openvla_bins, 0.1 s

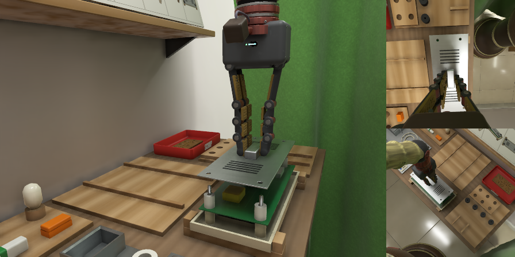R 99 21 444, 4 97 23, 88 8 -47, 19. Camera 1056, -3 -97 -22

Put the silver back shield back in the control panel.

128 129 128 128 128 128 20
